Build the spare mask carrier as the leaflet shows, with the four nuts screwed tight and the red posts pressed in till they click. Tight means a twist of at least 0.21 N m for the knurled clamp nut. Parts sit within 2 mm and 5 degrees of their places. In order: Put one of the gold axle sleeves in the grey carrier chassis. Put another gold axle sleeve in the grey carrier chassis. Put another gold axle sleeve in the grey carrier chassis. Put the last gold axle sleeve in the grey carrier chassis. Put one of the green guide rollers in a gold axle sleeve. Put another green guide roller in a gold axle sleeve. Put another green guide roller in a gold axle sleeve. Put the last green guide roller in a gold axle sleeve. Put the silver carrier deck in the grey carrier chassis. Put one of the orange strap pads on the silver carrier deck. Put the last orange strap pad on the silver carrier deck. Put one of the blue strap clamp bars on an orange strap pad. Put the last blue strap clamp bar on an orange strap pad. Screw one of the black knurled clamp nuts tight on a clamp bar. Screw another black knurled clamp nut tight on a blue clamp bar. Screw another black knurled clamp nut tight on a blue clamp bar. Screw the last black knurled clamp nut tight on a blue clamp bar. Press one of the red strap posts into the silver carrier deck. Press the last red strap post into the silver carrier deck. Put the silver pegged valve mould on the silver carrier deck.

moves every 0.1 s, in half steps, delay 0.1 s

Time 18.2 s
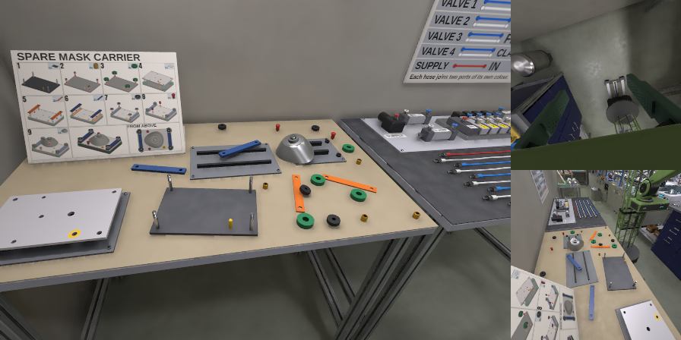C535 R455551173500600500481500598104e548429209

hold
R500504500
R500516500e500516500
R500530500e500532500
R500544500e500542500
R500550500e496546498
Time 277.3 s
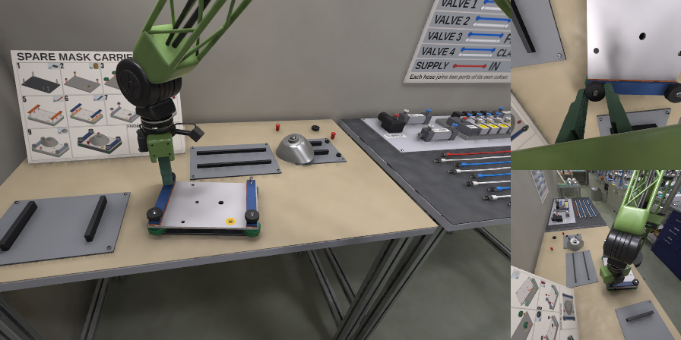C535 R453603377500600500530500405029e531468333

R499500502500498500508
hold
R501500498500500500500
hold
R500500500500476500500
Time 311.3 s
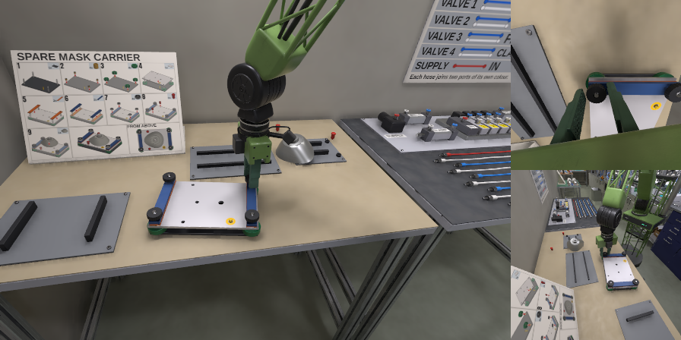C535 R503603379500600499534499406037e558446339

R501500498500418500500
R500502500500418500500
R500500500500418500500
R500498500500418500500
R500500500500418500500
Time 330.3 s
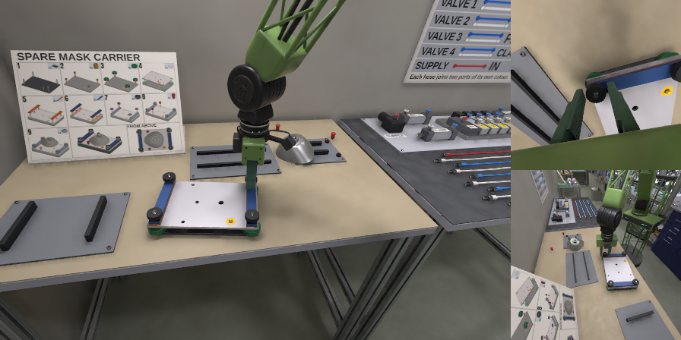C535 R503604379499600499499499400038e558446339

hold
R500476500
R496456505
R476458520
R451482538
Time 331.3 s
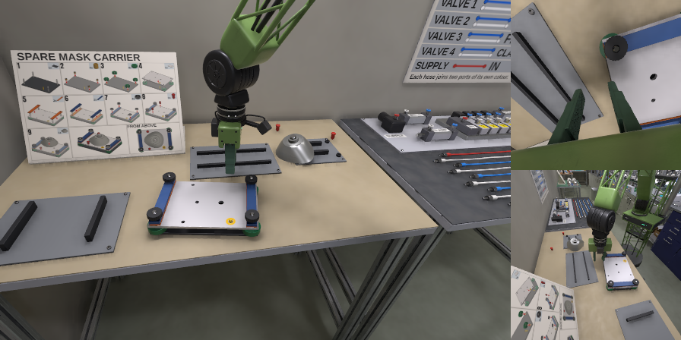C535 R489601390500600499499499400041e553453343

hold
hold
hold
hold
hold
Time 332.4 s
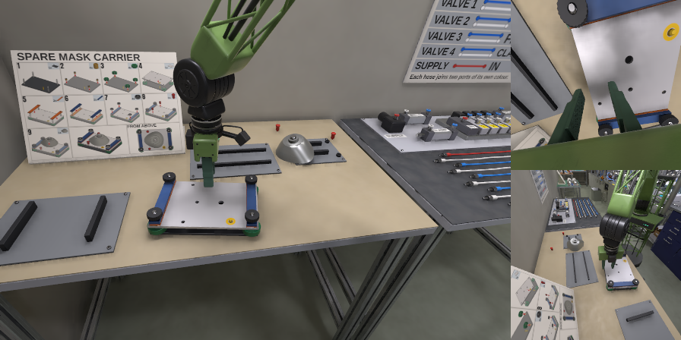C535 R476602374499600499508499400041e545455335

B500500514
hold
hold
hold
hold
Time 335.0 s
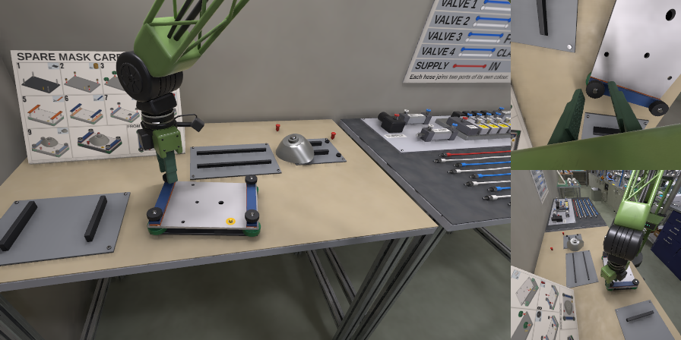C535 R453602377500600500557500418041e533466333

hold
hold
hold
R500500500500500500460
hold
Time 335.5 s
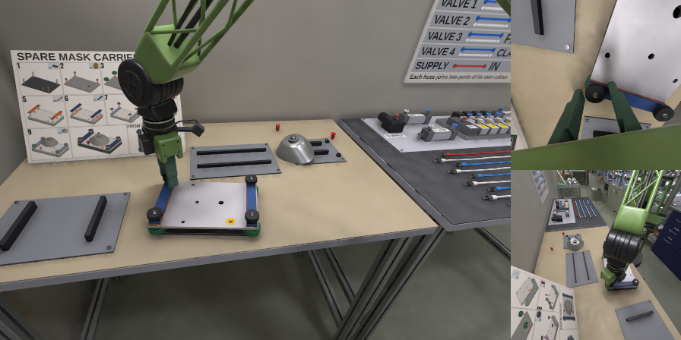C535 R453603377500600500557500418041e532468333

hold
hold
hold
hold
R501500498500504500500
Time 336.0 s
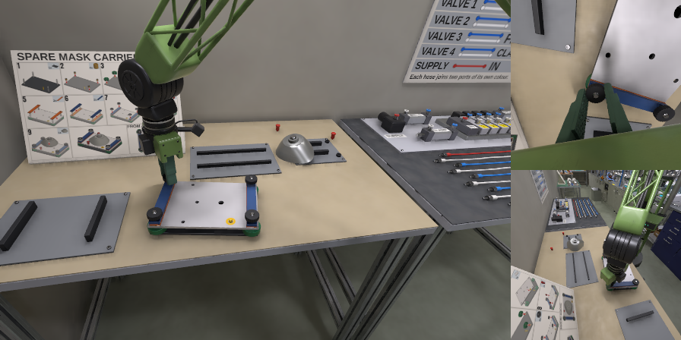C535 R453604377500600500558500418028e532468333

R501500498500522500500
R501500498500540500500
R501500498500532500500
R501500498500516500500
hold
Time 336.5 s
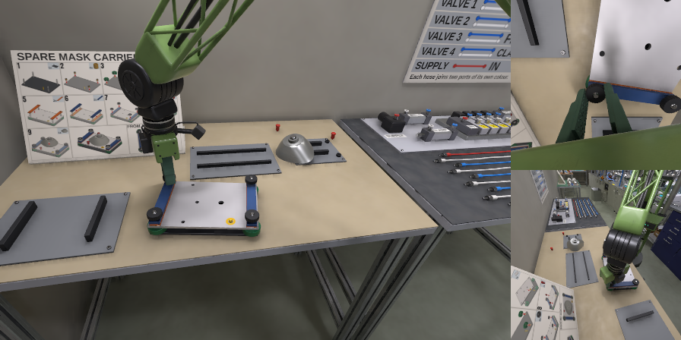C535 R453604377500600500543500410028e532468333

hold
R500500500500500500500
hold
hold
hold
R500500500500500500514
R500500500500500500510
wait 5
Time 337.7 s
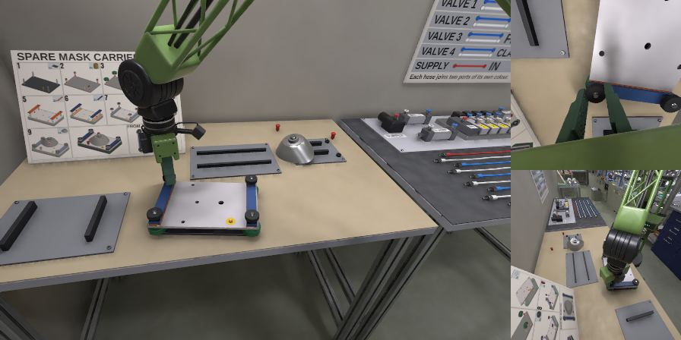C535 R453604377500600500542500409031e532468333

hold
hold
hold
R502476501500504500500
R508454508
R530456532500494500500
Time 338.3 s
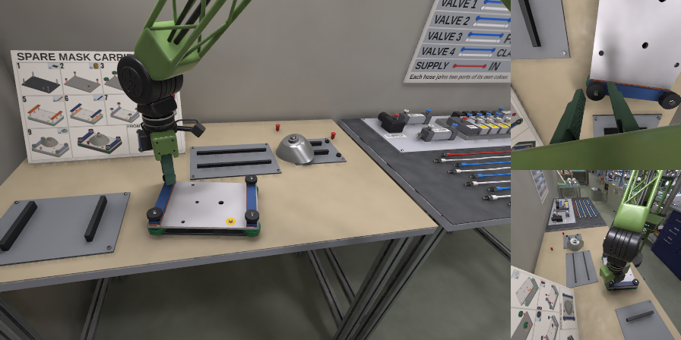C535 R454600378500600500541500409038e532467333

R552478561500482500500
R564494579500478500500
R567500582500478500491
R569508583500478500500
R571510584500476500500
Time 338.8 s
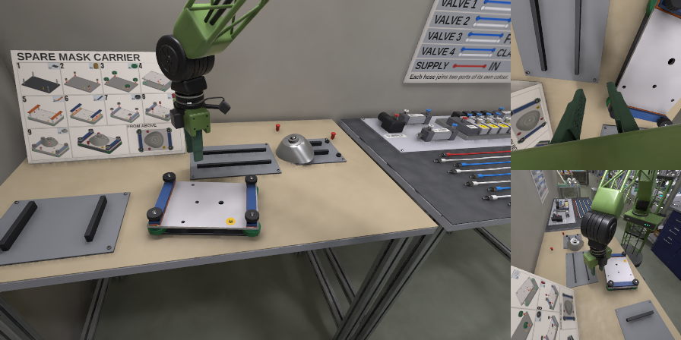C535 R470596398500600500557500418029e544462345

R569506583500476500500
R567508582500478500500
R569508583501478498500
R568506585501478498500
R568506585500478500500
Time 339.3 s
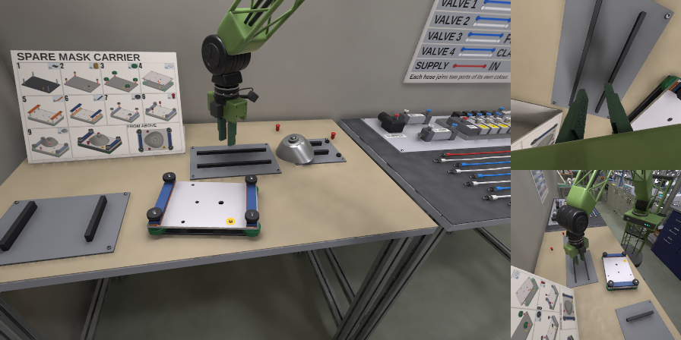C535 R487598419500600500572500431029e553463356

R569506583500476500500
R570506581500476500500
R569508583500478500500
R569508583500478500500
R569508583501478498500
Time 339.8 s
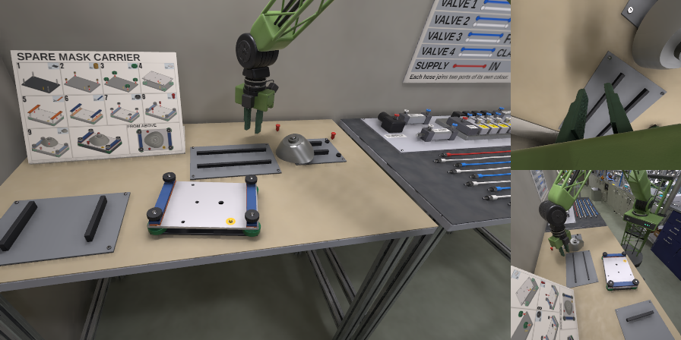C535 R506600442500600499585500448029e564466370

R569506583503478499500
R567506582502478501500
R563506576500478500500
R556508569500482500500
R541504552500486500500
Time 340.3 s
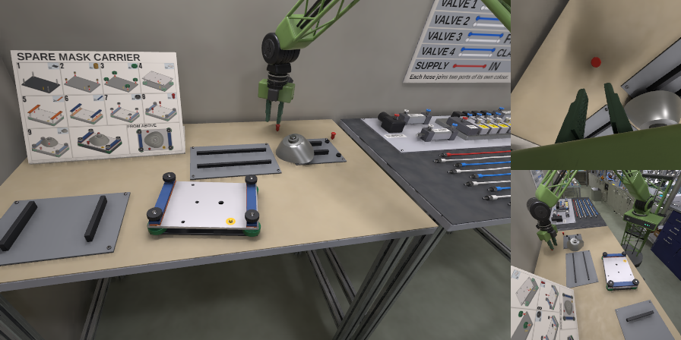C535 R524602464500600499594500467029e575472384

R527502533501490498500
R513502516
R505502504
hold
R500500500
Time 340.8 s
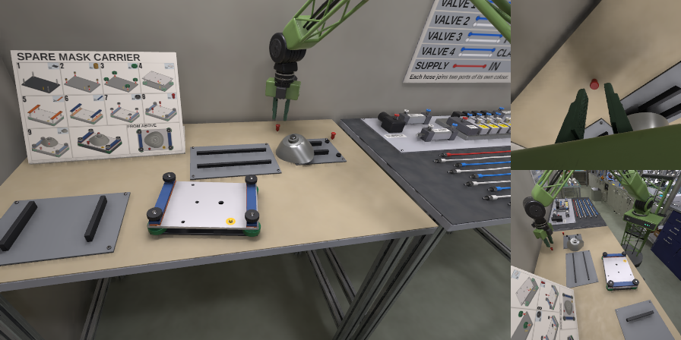C535 R529602470501600500596499473029e579475388

hold
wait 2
R496516500499500502500
R494532500
R496538500
R498530499502500501500
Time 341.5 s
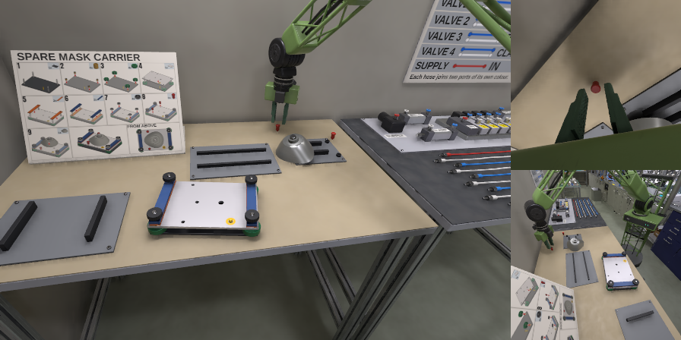C535 R528607470500600499596500473029e578477390

R500522500
R500516500
R500508500
hold
hold
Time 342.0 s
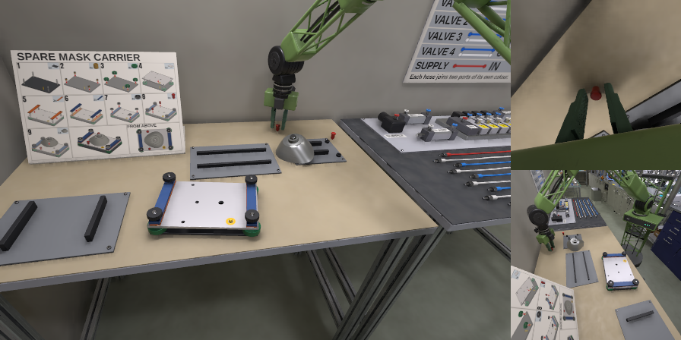C535 R528611470500600500596500473029e577479391

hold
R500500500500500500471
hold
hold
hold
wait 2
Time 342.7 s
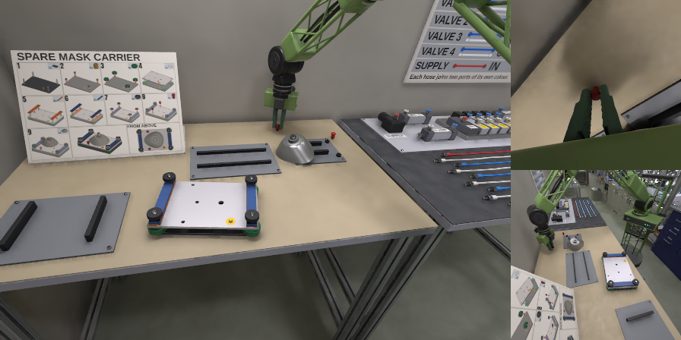C535 R528611470500600500596500473016e577479391

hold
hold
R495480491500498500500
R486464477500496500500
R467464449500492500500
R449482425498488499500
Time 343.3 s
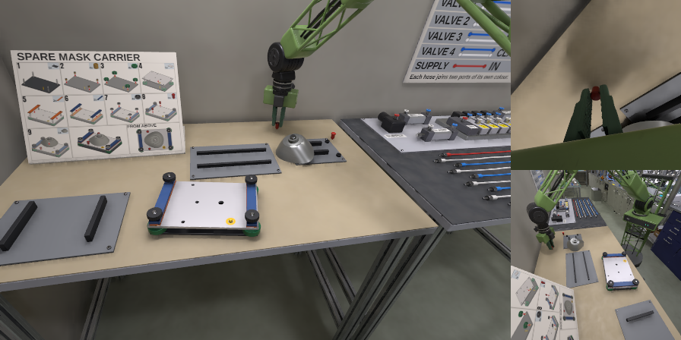C535 R527607468499600500597501474016e577476388

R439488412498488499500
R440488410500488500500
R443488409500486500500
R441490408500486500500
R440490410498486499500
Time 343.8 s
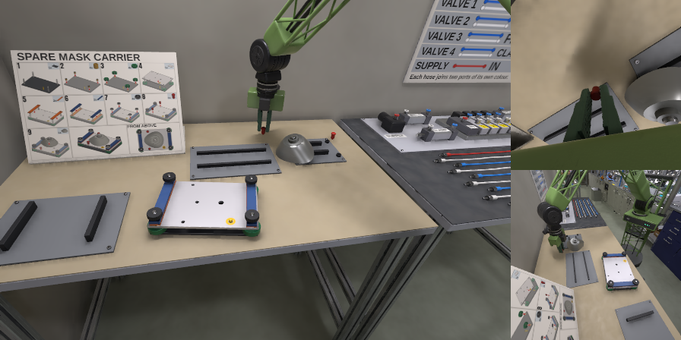C535 R512603445500600500599500486016e567467374

R441490413498486499500
R441490413500486500500
R440488410499486502500
R441488408499486502500
R440492410500488500500
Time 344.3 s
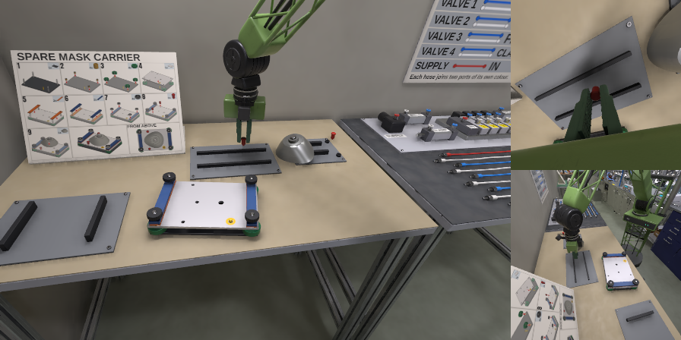C535 R496600420500600500600500499015e558461359

R440490410498488499500
R439488412498486499500
R441488413500486500500
R442490411500486500500
R446490417500488500500
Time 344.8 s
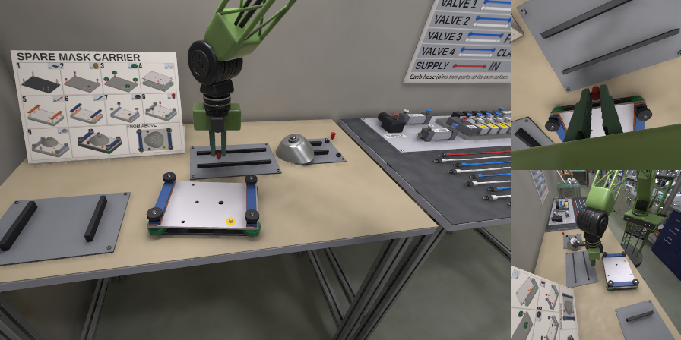C535 R480598396500600500599500511015e549457344

R450494427500488500500
R464494446
R476496464497494501500
R490498483
R496500494
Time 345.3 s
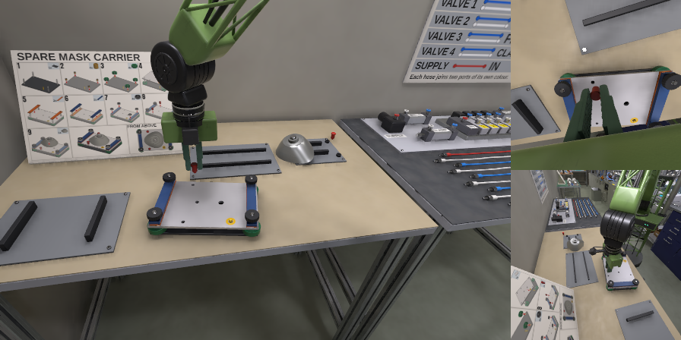C535 R469596378500600500598500521015e542456333

hold
hold
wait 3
R499516502502500501500
R497530501504500502500
R496538500
